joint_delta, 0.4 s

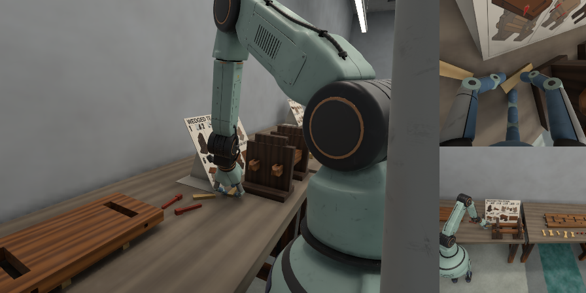R joints 30 44 121 52 -26 51, 363 -347 21, 15 -55 -82, -73 -63 28, 31, tips 0 -22 147, 20 12 147, -21 12 147. Torso joints 286. Base. Camera -35 396 399, 51 -83 -25, -85 -53 4

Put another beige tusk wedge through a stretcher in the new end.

R500492503513502486476t500509497i487493496m511493496 B500500500
